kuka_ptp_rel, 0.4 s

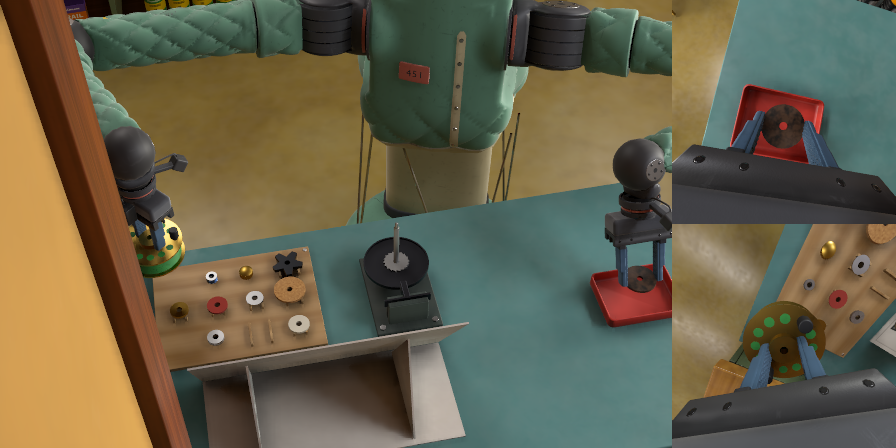R joints 105 68 -87 106 -80 105 -111, 699 -457 146, 0 0 -100, 50 86 0, 37. L joints 117 78 -106 134 73 -86 -106, 616 408 69, 44 15 -88, 32 -95 0, 53. Torso joints 455. Camera 1808 104 1514, -65 -13 -75, -16 99 -4

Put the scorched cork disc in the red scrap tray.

R: GRIP(26.5)
L: PTP_REL {A1 -2.08, A2 0.31, A3 -0.74, A4 0.48, A5 -2.36, A6 1.47, A7 0.80}
L: GRIP(49.3)
